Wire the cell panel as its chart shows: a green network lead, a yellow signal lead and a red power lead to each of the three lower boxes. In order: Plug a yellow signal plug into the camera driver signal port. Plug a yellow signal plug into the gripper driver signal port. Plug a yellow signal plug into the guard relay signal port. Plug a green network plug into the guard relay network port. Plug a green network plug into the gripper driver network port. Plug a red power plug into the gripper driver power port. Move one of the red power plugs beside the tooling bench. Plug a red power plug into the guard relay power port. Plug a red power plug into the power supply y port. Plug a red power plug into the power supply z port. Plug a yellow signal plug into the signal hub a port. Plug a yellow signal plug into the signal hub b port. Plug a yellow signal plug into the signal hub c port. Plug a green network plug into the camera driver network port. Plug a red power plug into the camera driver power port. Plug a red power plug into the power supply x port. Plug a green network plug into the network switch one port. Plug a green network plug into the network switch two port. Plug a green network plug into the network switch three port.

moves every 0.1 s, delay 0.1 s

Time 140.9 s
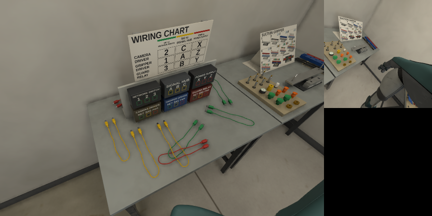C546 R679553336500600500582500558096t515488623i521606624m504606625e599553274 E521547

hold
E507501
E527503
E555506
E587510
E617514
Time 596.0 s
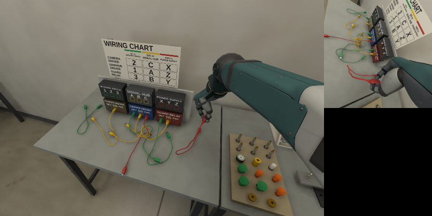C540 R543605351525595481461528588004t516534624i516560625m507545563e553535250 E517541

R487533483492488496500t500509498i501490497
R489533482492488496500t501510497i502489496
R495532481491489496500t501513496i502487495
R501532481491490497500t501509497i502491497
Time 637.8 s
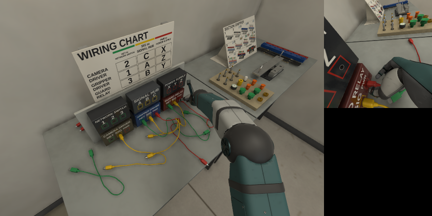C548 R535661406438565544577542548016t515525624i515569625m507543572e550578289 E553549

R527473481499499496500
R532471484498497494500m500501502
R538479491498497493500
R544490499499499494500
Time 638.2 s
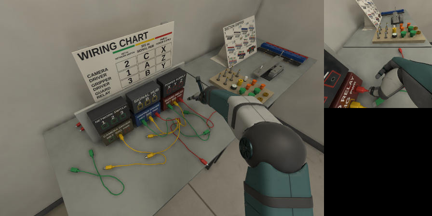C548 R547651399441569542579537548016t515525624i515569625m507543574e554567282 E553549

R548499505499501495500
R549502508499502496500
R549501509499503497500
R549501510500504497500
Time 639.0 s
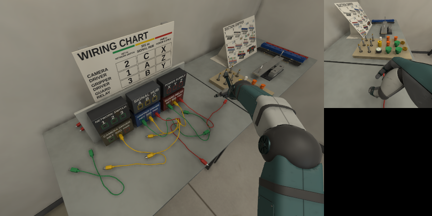C548 R586651405452576544586529542016t515525624i515569625m507543574e569574285 E553549

R537520503500503498500
R531522501500502498500
R522519500
R515514499500501499500
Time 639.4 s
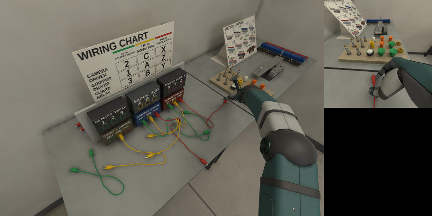C548 R601660407456578545588527539016t515525624i515569625m507543574e575583289 E553549

R507508499
hold
hold
hold
R501502500
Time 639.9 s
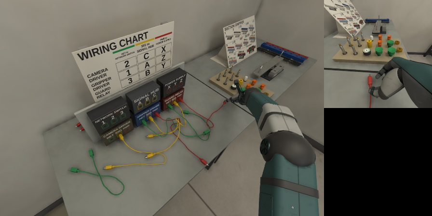C548 R603663407456578545588527539016t515525624i515569625m507543574e577586289 E553549

R501504501
R501507502
R501509503
R500511503
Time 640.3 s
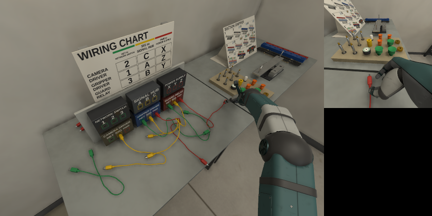C548 R604665407456578545588527539016t515525624i515569625m507543574e577588290 E553549

R498511504
R494509505
R492505508500499500500
R491503509499498500500
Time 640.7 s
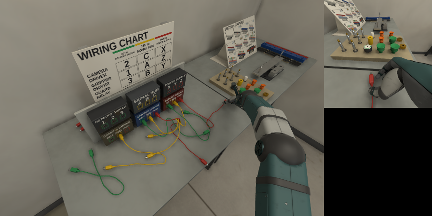C548 R602669409456578545588527539016t515525624i515569625m507543574e577592291 E553549

R491500510500498500500
R490500509500498500500
R489499509
R489499507500498500500
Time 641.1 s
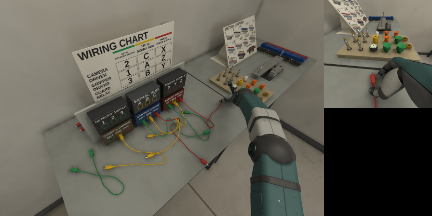C548 R598669413455578543587527542016t515525624i515569625m507543574e576597293 E553549

R488498507
R487499506500498500500
R487501507500498500500
R487501507500498500500
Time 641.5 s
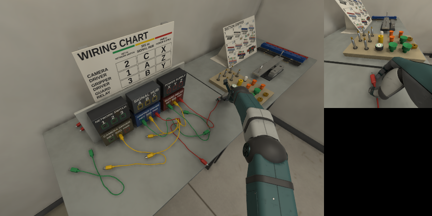C548 R593669416454578542586528544016t515525624i515569625m507543574e574600295 E553549

R486500507500498500500
R487500506
R489499504501499500500
R492500502500499500500
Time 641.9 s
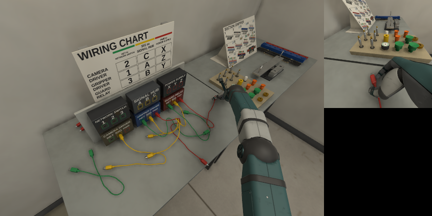C548 R588669418452578541584528546016t515525624i515569625m507543574e571605296 E553549

R494499501500499500500
hold
R499500500
hold
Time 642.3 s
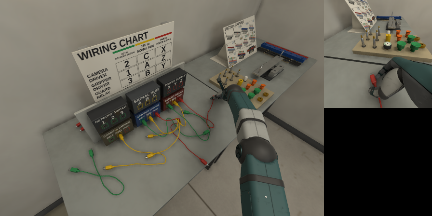C548 R586669419452578540584527547016t515525624i515569625m507543574e570605296 E553549

hold
R498500501501500500500
R496500502503499499500
R493501504505499499500
R491501505505499499500
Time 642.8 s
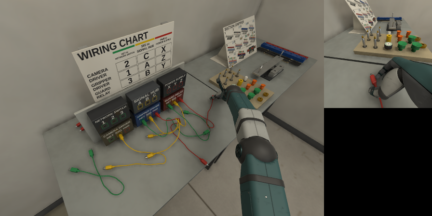C548 R585669420452577542584526548016t515525624i515569625m507543574e570604296 E553549

R488501506505498499500
R486500505505498499500
R485500504503498499500
R485500504501498500500
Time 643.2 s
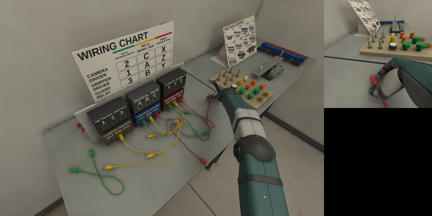C548 R579670422452575546583521552016t515525624i515569625m507543574e568602296 E553549

R484501503500498500500
R483500502501498500500
R484500500501498500500
R484500500500498500500
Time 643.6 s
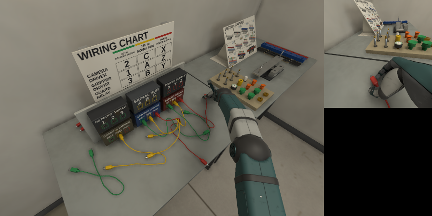C548 R573670423451574545581520555016t515525624i515569625m507543574e565603297 E553549

R484500499499498500500
R484500497500498500500
R487500497500498500500
R489500498500498500500
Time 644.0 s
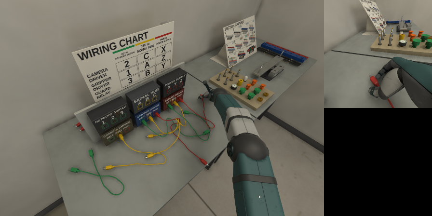C548 R566670422449574544579521557016t515525624i515569625m507543574e563601297 E553549

R491500499
R494500499500499500500
R497500499
hold
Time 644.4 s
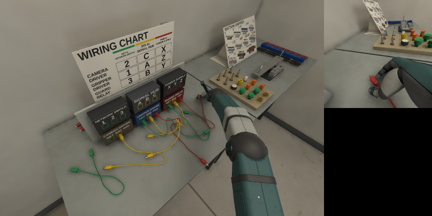C548 R563670422449575543578520559016t515525624i515569625m507543574e561599297 E553549

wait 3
R498500500
R496500501501499500500
R492500501503499500500
R490500501504498500500
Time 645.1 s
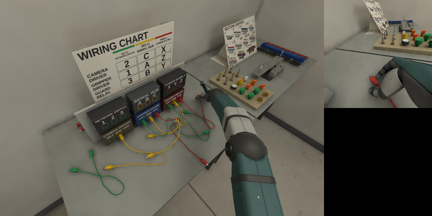C548 R562670422449574543578520559016t515525624i515569625m507543574e561599297 E553549

R487500499504498499500
R485500497504497499500
R485501496505497499500
R486502495505497499500
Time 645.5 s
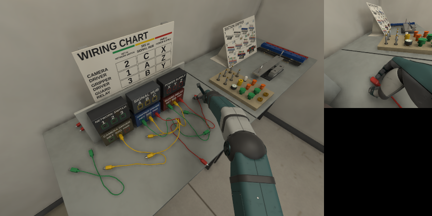C548 R557670422448572545577516562016t515525624i515569625m507543574e559596296 E553549

R487502494504497498500
R487501494504497498500
R487501492505497498500
R487500491505497498500
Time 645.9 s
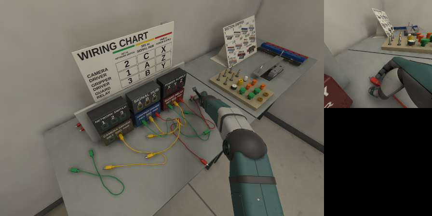C548 R552671420448571548574510566016t515525624i515569625m507543574e557593295 E553549

R489500491504497498500
R491500493503497498500
R493501494502498498500
R495501495502498499500
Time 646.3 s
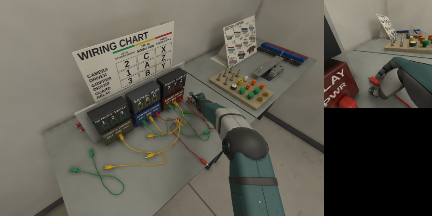C548 R547671416448569550571503570016t515525624i515569625m507543574e555589294 E553549

hold
R498499499
R499499500500500500500
hold
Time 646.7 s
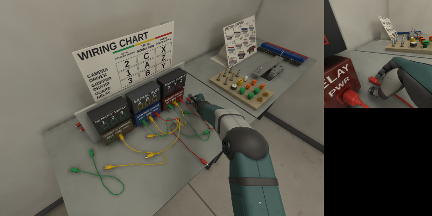C548 R546671415448569550570501571016t515525624i515569625m507543574e554588293 E553549

hold
hold
R500500501501500500500
R500501501502501501500
R501502502503501502500
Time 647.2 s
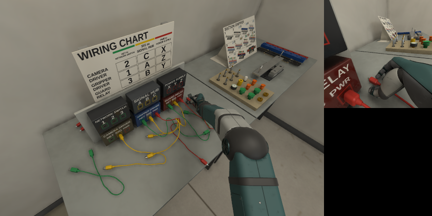C548 R546671415448568551570501571016t515525624i515569625m507543574e554588293 E553549

R501502502503502503500
R499501503503502503500
R498501503503501503500
R497500504503501503500
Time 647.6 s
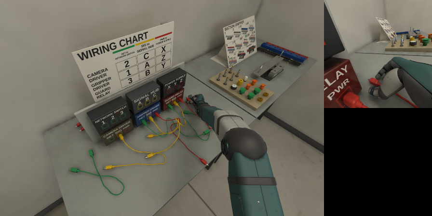C548 R546672417446564555572501569016t515525624i515569625m507543574e554589294 E553549

R497500504503501503500
R497500502503501502500
R496501499503500502500
R495501497
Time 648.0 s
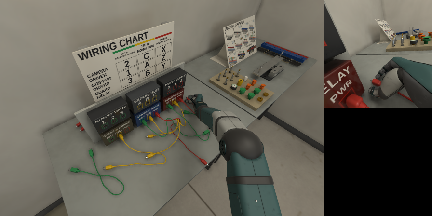C548 R544672418445560558573500568016t515525624i515569625m507543574e554591295 E553549

R495500496501500501500
R497500496501500501500
R497500496501500501500
R497500497
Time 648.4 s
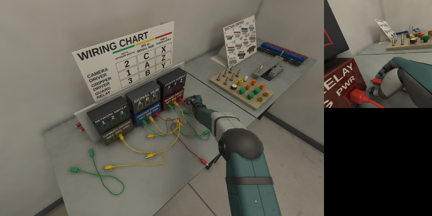C548 R543672416444558560573500568016t515525624i515569625m507543574e553590294 E553549

R498499498
hold
hold
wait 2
R500500500499499499500
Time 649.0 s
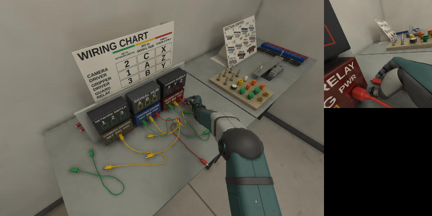C548 R542672416444557559573500569016t515525624i515569625m507543574e553590294 E553549

R501500500497499497500
R502499500496498496500
R503498500496498496500
R503499499496498496500
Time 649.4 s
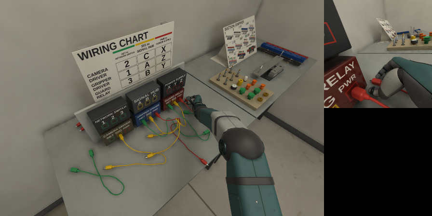C548 R542672416445562556571500570016t515525624i515569625m507543574e553589294 E553549

R503499498496498496500
hold
R501500499
R500501500
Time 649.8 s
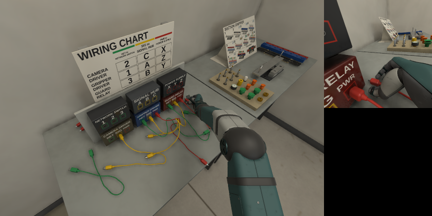C548 R543672415447567552570500571016t515525624i515569625m507543574e553588294 E553549

R500502500
hold
R500501500
R500501501
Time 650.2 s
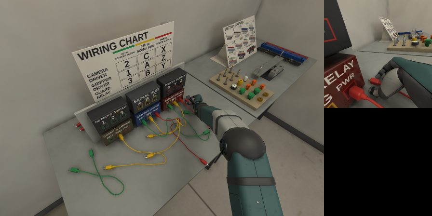C548 R543672415447567552570500571016t515525624i515569625m507543574e553589294 E553549

hold
R500501500t499501500i500499500
R500500500t500506499i501494499m500500498
R501500500m500500497
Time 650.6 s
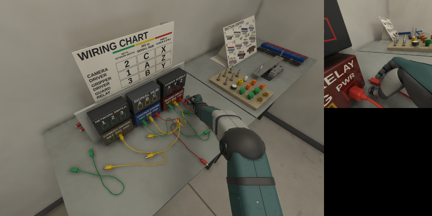C548 R543672415447567552570500572016t516525624i515568625m507543574e553589294 E553549

Rt500506499i501494499m500500497
Rm500500497
Rm500500497
Rm500500497
Rt500503500i500497500m500500497
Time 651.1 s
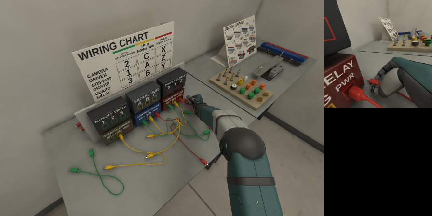C548 R543672415447567552570500571006t516531623i516561624m507543569e553589294 E553549

Rt500508498i500492498m500500497
Rt501514495i502487495m500500497
Rt501515495i502486495
Rt502517495i503484494m500501498
Ri502483494
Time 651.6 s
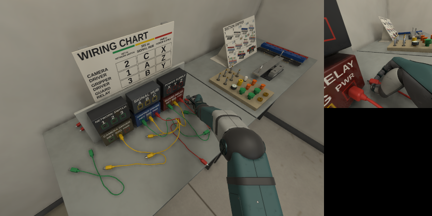C548 R543672415447567552570500571003t516534623i516560624m507544565e553589294 E553549

Rt502518494i503482493m500501498
Rt502519493i503480492
Rt502520493i503479492
Rt502521492
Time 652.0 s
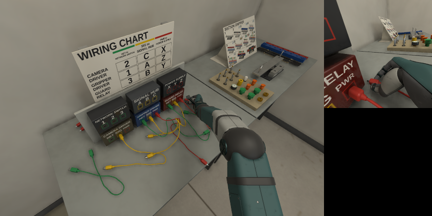C548 R543672415447567552570500571003t516534623i517559624m507545563e553589294 E553549

Rt502522492i504478491
R501499499t503523491i505477490
R504496499500501500500i504476489
R507491498t503524490
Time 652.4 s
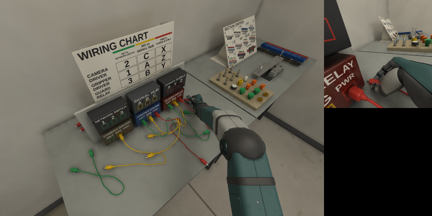C548 R543672415447567552570500571003t515535623i517559625m507545562e553589294 E553549

R510485496500502501500t504525489i505475488
R513481494499503501500t504526489
R515477492497504502500i505474487
R514473491495504504500t504527488i505473487
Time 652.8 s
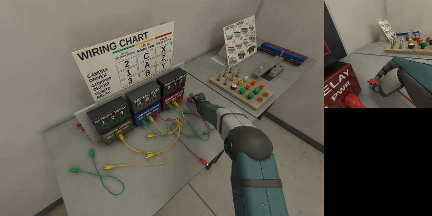C548 R548667414447566553572501570002t515535623i516559625m507545562e555584292 E553549

R511469491495505505500t505528487i506472486
R506468490495505506500t505531485i506470484
R499471488494504506500i506469483
R493473487494503506500t505533484i507468482
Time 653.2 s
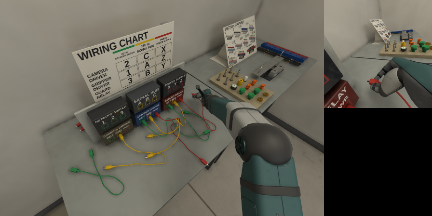C548 R552655410447566553576511564002t515535623i516559625m507545562e557574287 E553549

R488477486495503506500t505533483i507467481
R486479485496502506500
R484480483496502505500
R482481483497501504500
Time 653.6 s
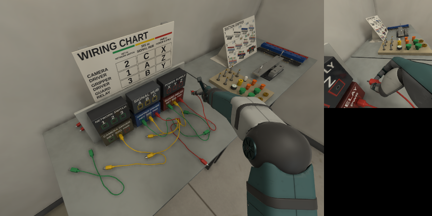C548 R548645404443565551578522559002t515535623i516559625m507545562e555565280 E553549

R478484483498499503500
R475487484499498502500
R472489487500497502500
R471490491500497502500
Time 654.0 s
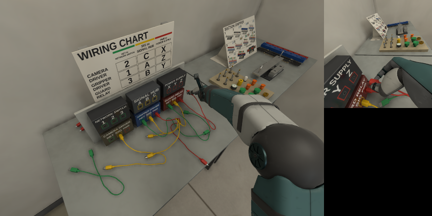C548 R540638397440564549576527559002t515535623i516559625m507545562e552558274 E553549

R475493498499498502500
R480497505498499502500
R486500508498500502500
R490500507499500502500
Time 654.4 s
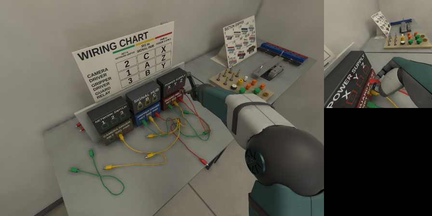C548 R529635396437562546574530561002t515535623i516559625m507545562e549557273 E553549

R495499504
hold
hold
R500500500499500500500
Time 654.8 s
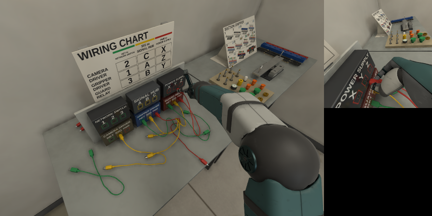C548 R527635398436562546573532560002t515535623i516559625m507545562e548558274 E553549

R500500500498501501500
R500500500497501501500
R499500499497502501500
R498499500496502502500
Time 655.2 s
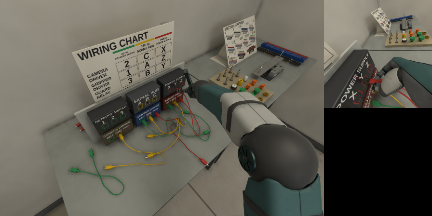C548 R527635398436562545574534559002t515535623i516559625m507545562e548559275 E553549

R498499502495502502500
R498499503495502502500
R498500502496502502500
R498500501
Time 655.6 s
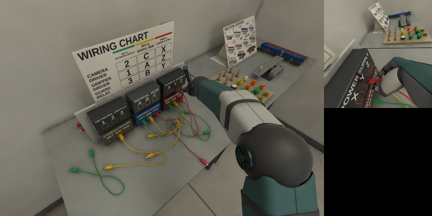C548 R526635398435563543574539554002t515535623i516559625m507545562e547560276 E553549

R499499501499501501500
hold
hold
hold
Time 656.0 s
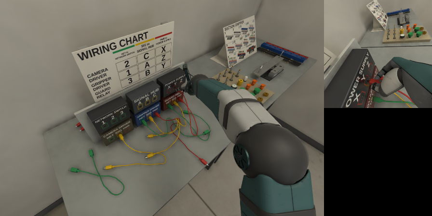C548 R525635399435563542575542552002t515535623i516559625m507545562e547561276 E553549

hold
hold
R500500501
R501500501
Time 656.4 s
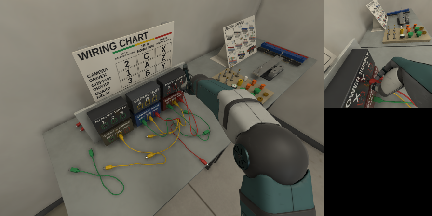C548 R525635399435563542575542552002t515535623i516559625m507545562e547561276 E553549

R500501501
hold
hold
R500500501
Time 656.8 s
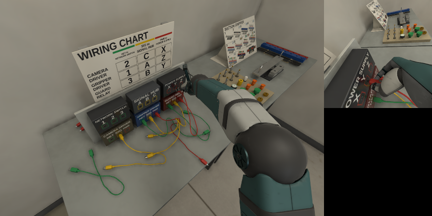C548 R525635399435563542575542552002t515535623i516559625m507545562e547561277 E553549

hold
R499500502
hold
hold
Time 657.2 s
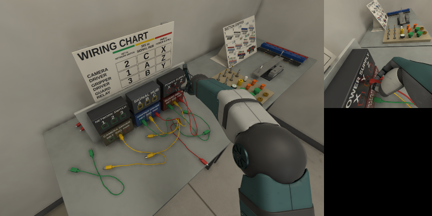C548 R525635399435563542575542552002t515535623i516559625m507545562e547561277 E553549

R499501501
hold
R498500501
R500500500
